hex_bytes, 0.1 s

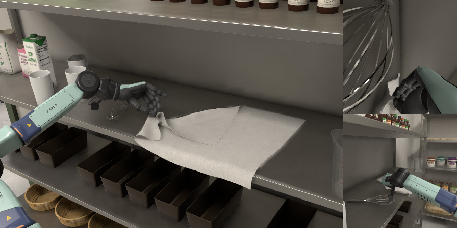R -97 590 1158, 71 59 -40, 57 -14 81, 0, tips 15 35 122, 21 47 124, 5 37 120, -12 47 122, -28 88 110. Camera 640, -4 46 89, 100 8 0

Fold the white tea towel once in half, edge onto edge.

8118037EA800800800FFF8007CD82680883782280182D8197F481A7FF8097F2800
